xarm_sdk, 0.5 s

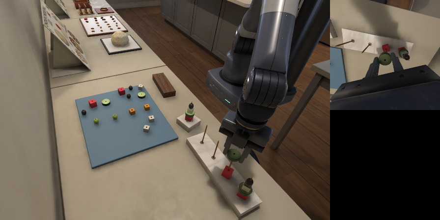R 373 340 133, 0 0 -100, -47 88 0, 35. Base. Camera 714 554 590, -35 -66 -66, -90 43 5
arm.set_servo_cartesian([373.1, 339.6, 133.0, -179.9, -0.2, -151.8])
arm.set_gripper_position(274)
base.move(0.0, 0.0, 0.0)

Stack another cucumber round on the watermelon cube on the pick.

arm.set_servo_cartesian([373.1, 340.0, 128.7, -180.0, -0.1, -151.8])
arm.set_gripper_position(252)
